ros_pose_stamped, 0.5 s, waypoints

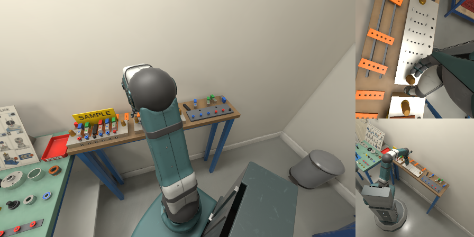R 510 -196 61, 56 22 -80, -74 -30 -60, 37, tips 15 20 125, 24 73 125, 6 73 125. Base. Head -53 44. Camera -11 108 600, 43 -57 -69, -80 -60 0
pose: {position: {x: 0.5104, y: -0.1958, z: 0.0610}, orientation: {x: -0.786, y: 0.530, z: -0.179, w: 0.263}}
gripper: {position: 0.0372}
thumb: {thumb_x: 0.0145, thumb_y: 0.0204, thumb_z: 0.1247}
index: {index_x: 0.0238, index_y: 0.0727, index_z: 0.1254}
middle: {middle_x: 0.0059, middle_y: 0.0727, middle_z: 0.1252}
base: {forward: 0.0000, left: 0.0000, turn_left: 0.000}
head: {pan: -0.924, tilt: 0.768}

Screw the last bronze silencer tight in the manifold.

pose: {position: {x: 0.5132, y: -0.1979, z: 0.0642}, orientation: {x: -0.945, y: 0.077, z: -0.025, w: 0.316}}
gripper: {position: 0.0371}
thumb: {thumb_x: 0.0146, thumb_y: 0.0205, thumb_z: 0.1248}
index: {index_x: 0.0237, index_y: 0.0727, index_z: 0.1255}
middle: {middle_x: 0.0059, middle_y: 0.0726, middle_z: 0.1252}
